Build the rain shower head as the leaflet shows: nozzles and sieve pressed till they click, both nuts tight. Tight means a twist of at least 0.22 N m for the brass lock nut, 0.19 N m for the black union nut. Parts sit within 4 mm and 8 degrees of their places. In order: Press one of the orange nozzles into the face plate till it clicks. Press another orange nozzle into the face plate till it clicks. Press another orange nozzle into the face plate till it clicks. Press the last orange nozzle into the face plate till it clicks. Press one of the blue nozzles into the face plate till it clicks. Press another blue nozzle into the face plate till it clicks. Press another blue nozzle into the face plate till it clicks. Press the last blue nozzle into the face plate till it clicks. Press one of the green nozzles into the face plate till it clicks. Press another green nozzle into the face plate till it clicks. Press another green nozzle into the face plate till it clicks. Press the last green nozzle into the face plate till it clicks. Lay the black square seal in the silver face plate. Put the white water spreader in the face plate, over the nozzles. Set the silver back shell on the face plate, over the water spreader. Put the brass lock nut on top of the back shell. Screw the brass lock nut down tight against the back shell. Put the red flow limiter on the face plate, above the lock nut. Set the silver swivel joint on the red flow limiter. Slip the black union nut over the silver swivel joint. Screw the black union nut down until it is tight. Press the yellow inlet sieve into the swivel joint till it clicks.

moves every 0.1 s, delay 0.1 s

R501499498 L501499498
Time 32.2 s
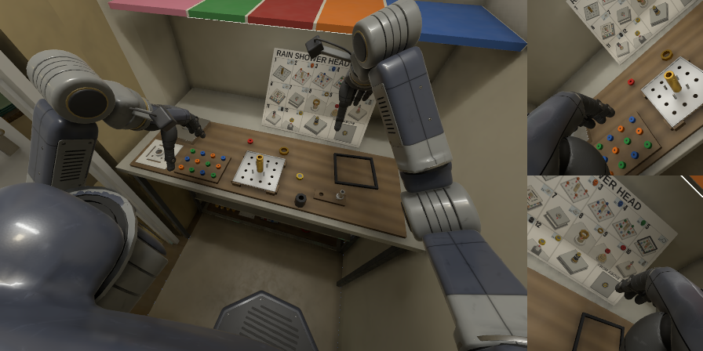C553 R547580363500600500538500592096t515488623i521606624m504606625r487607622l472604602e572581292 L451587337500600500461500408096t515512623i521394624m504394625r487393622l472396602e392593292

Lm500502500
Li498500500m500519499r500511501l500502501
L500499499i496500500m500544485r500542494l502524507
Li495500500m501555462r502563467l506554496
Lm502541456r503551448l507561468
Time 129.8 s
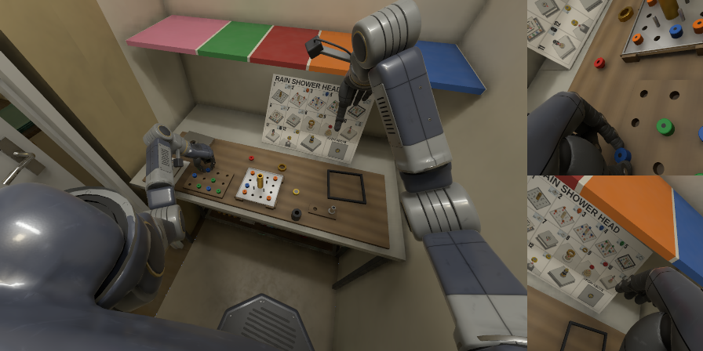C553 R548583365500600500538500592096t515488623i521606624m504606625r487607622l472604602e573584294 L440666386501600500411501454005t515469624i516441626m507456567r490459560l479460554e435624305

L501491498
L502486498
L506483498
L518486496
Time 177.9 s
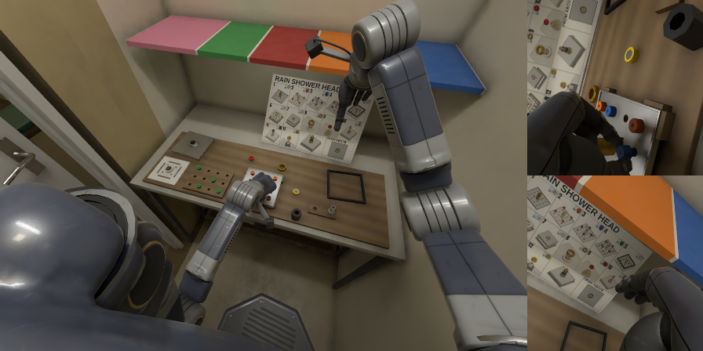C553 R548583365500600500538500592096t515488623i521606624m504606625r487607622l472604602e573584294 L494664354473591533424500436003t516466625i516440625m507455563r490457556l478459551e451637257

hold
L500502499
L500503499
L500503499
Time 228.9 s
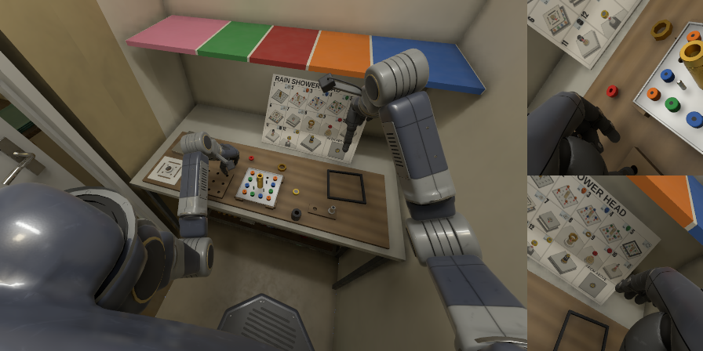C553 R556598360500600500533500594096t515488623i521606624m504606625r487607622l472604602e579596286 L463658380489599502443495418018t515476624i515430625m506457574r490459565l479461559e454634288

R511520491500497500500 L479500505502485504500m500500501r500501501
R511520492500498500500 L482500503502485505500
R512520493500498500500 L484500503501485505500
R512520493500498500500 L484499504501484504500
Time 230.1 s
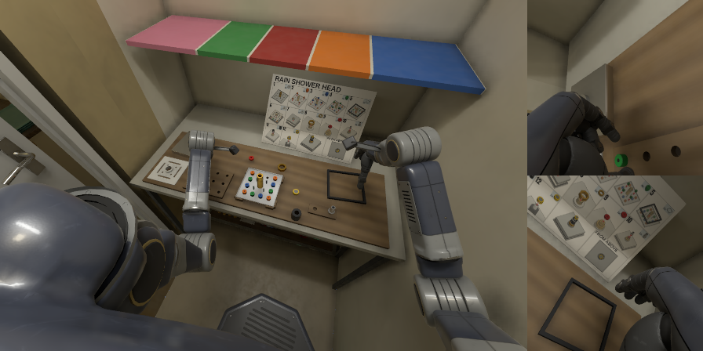C553 R571625350500600499523501597096t515488623i521606624m504606625r487607622l472604602e585617264 L439658387472596493512496401018t515477624i515430625m506457574r490460566l479461559e455633291

R510519492500498500500 L483501505501485504500
R509517493500498500500 L485502503501485504500
R507512495 L489506502501489503500
R505507496500499500500 L493510501501494502500
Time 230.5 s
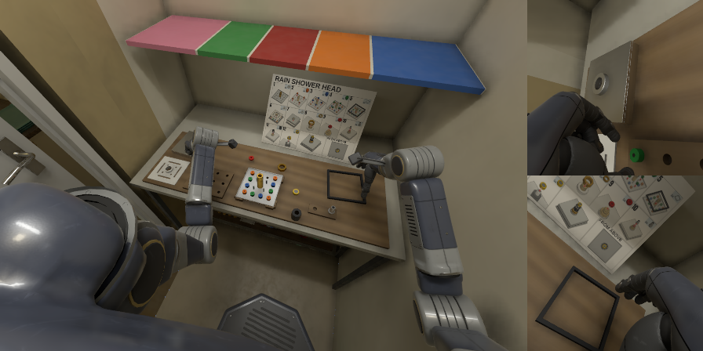C553 R575633348500600500520500598096t515488623i521606624m504606625r487607622l472604602e584622257 L432659389469594488532499405018t515477624i515430625m506457574r490460566l479461559e456631295

L496507499501497501500
L499502498
hold
hold
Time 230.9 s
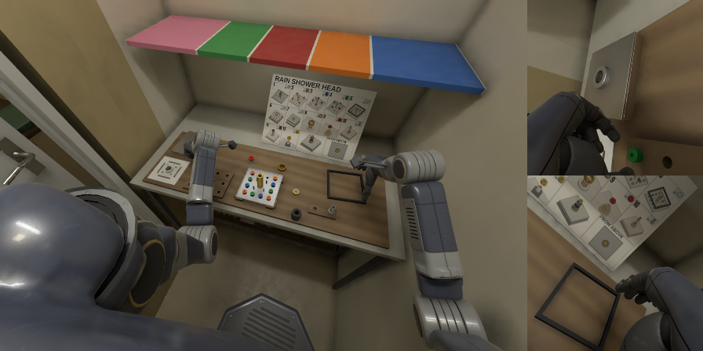C553 R576635347500600500519500598096t515488623i521606624m504606625r487607622l472604602e584623255 L430662389468594487537500407018t515477624i515430625m506457574r490460566l479461559e456631296

hold
hold
R500499498
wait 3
L500501499
L499503499
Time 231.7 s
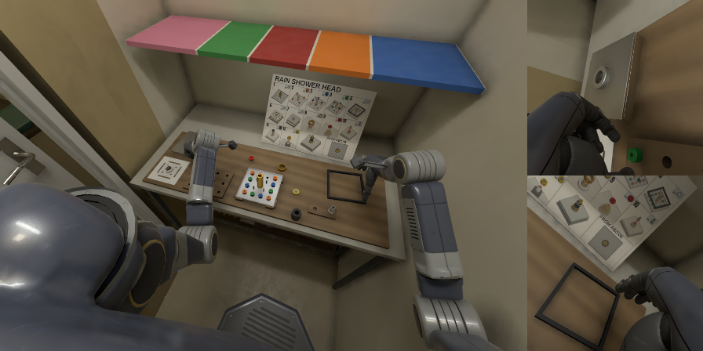C553 R576634347500600500519500598096t515488623i521606624m504606625r487607622l472604602e584623255 L430662389468594488537500407018t515477624i515430625m506457574r490460566l479461559e456631296

L499504499
L499505499
L500505499
L500504498
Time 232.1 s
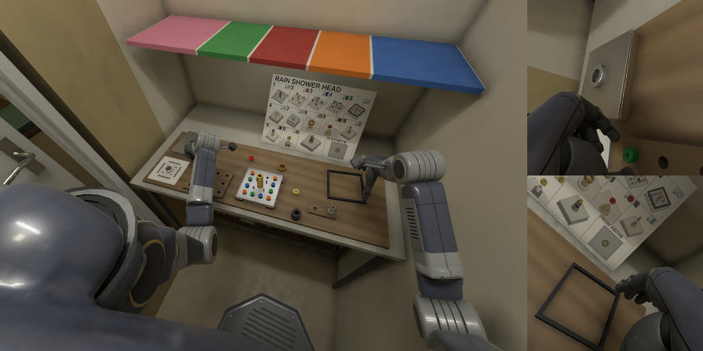C553 R576634347500600500519500598096t515488623i521606624m504606625r487607622l472604602e584623255 L430664389468594487537500407018t515477624i515430625m506457574r490460566l479461559e456632295

L501504498
L501504498
L501503499
L500502499
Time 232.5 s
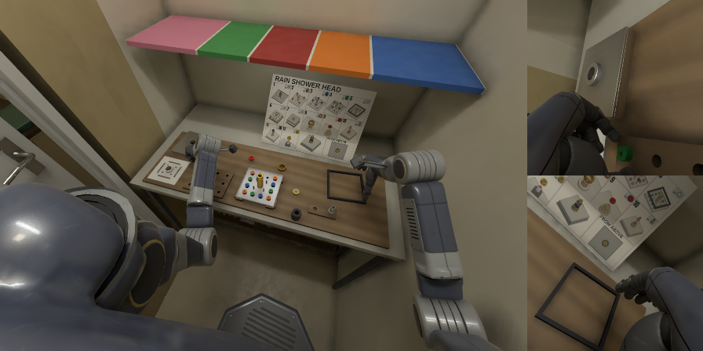C553 R576634347500600500519500598096t515488623i521606624m504606625r487607622l472604602e584623255 L430666389468594487537500407018t515477624i515430625m506457574r490460566l479461559e456632294

L500501499
L499501499
L499502499
L500499499
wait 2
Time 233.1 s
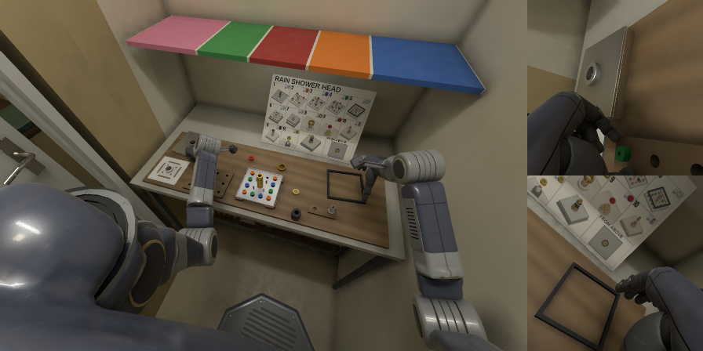C552 R580631343500600500520500598096t515488623i521606624m504606625r487607622l472604602e587620251 L435663386468594488537500407018t515477624i515429625m506457574r490460566l479461559e460629291

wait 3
L499499499t500496500i500505500
L498499500
Lt500496500i500505500
Lt500496500i500505500
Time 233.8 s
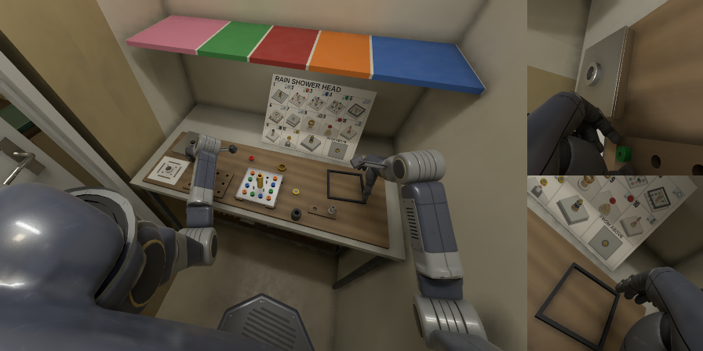C553 R576634347500600500519500598096t515488623i521606624m504606625r487607622l472604602e584623255 L430666389468594488537500407014t515474624i515433626m506457574r490460566l479461559e456632294

Li500505500
Lt500497500i500506500
Lt500497500i501506500
Lt500496500i501506500
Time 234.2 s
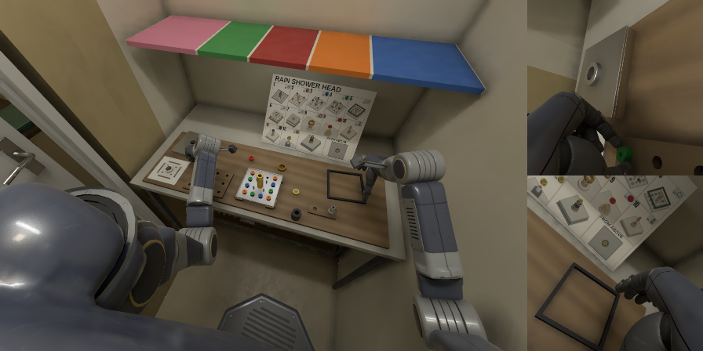C553 R576634347500600500519500598096t515488623i521606624m504606625r487607622l472604602e584623255 L430666389468594488537500407007t515470624i515439626m506457574r490460566l479461559e456632295

Lt499500500i501503499
Lt500496499i501506498m500500499
Lt501491497i501510496m500500497r500500497l500500497
Lt501489497
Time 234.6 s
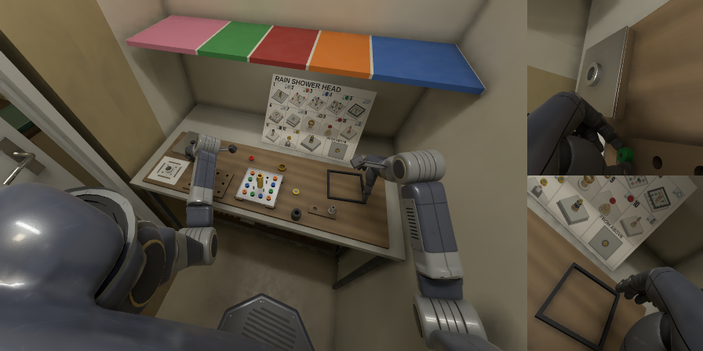C553 R576634347500600500519500598096t515488623i521606624m504606625r487607622l472604602e584623255 L430666390468594488537500407006t515470625i516441626m506457575r490460566l479461559e456632295

L500498499t502489497i502510497m500500497r500500497
L500496499m500500497r500500497l501499498
L500493499m500500497l501499498
L499492498m500500497r500500497l501499498
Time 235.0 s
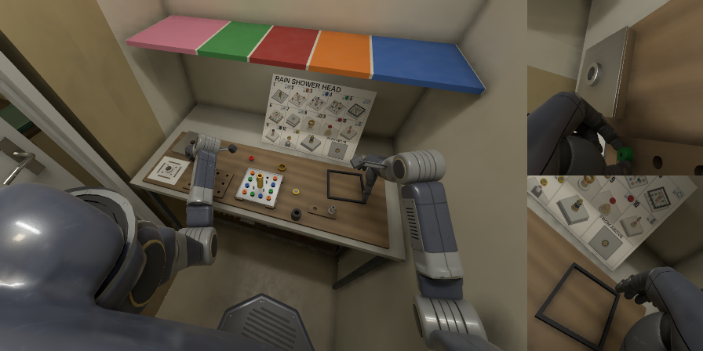C553 R576634347500600500519500598096t515488623i521606624m504606625r487607622l472604602e584623255 L430666389468594487537500407004t515469624i516442625m507456571r490460563l479460557e456632295

L500488498m500500497r500500497l500500498
L502484499
L512484499m500500497r500499498l500500498
L525489496
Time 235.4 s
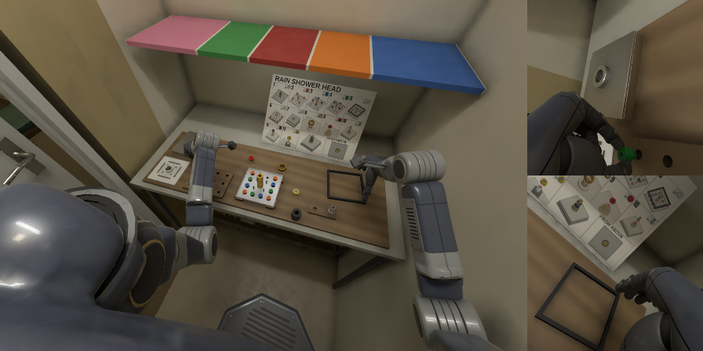C553 R576634347500600500519500598096t515488623i521606624m504606625r487607622l472604602e584623255 L430661389468594488537500407004t515469624i517442626m507456567r490460559l479460553e456631296

L533493494m500500497r500499498l500499498
L536495493
L536496492
L536497491i501510497m500499499r499498499
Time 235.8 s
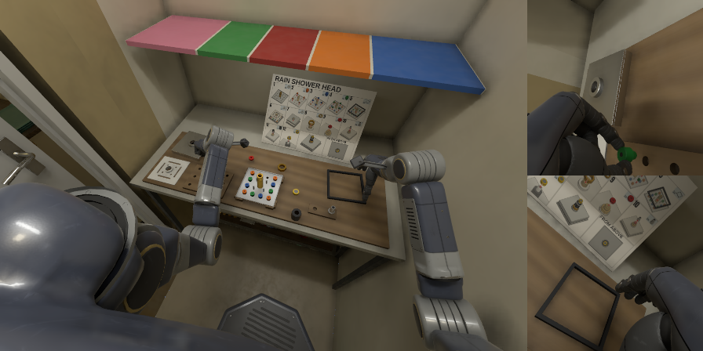C553 R576634347500600500519500598096t515488623i521606624m504606625r487607622l472604602e584623255 L443658388468594488537501407004t515469624i517442626m507456564r490459557l479459551e459631295

L536496491
L536494492
L536495492
L537497492
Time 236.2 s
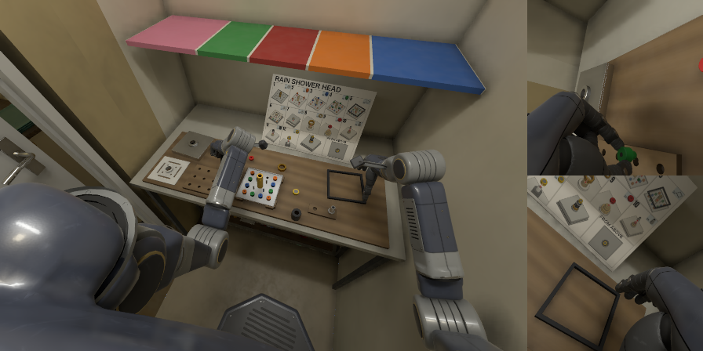C553 R576634347500600500519500598096t515488623i521606624m504606625r487607622l472604602e584623255 L459656384468594488537501407005t515469624i516442626m507455563r490457556l478459551e463631295

L537498493
L537497495
L537498494
L537499493
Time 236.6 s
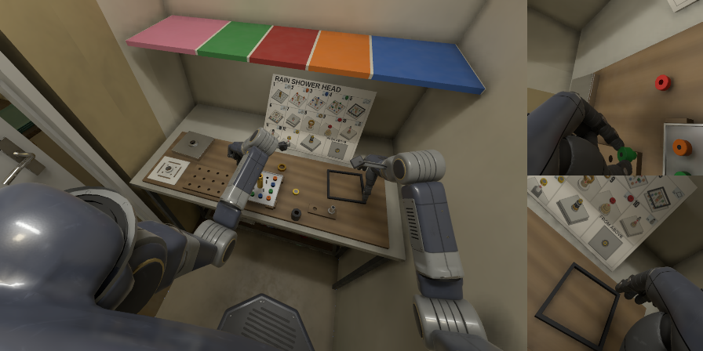C553 R576634347500600500519500598096t515488623i521606624m504606625r487607622l472604602e584623255 L476655381468594488537500407005t515469624i516442626m507455563r490457556l478459551e467630297

L536501493
L536501493
L534503494
L531505494
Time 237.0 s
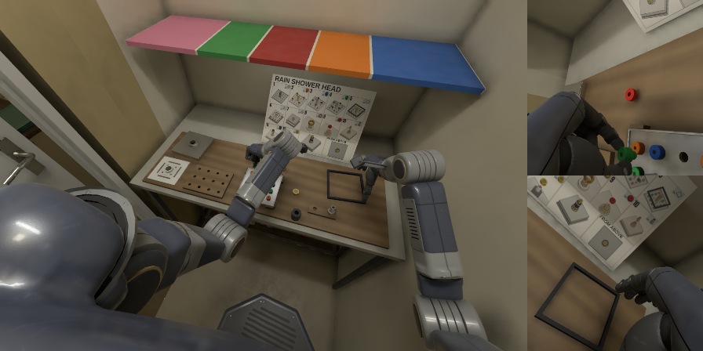C553 R576630342500600500520500598096t515488623i521606624m504606625r487607622l472604602e583619250 L493651374468594488537500407005t515469624i516442626m507455563r490457556l478459551e474623294

L522510495
L509517498
L501516499t503490497
L499508499
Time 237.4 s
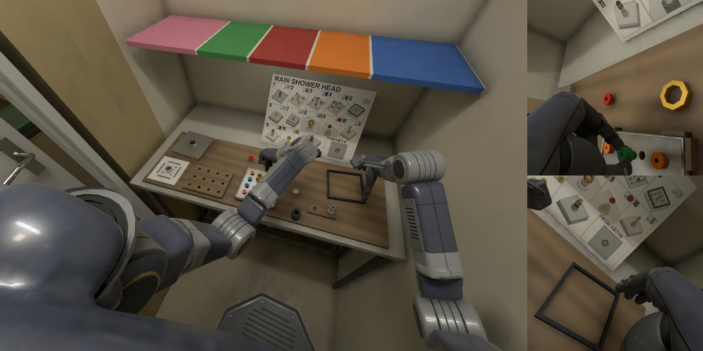C553 R576630342500600500520500598096t515488623i521606624m504606625r487607622l472604602e583619250 L502656372468594488537500407005t515469624i516442626m507455563r490457556l478459551e478621295

hold
hold
hold
hold
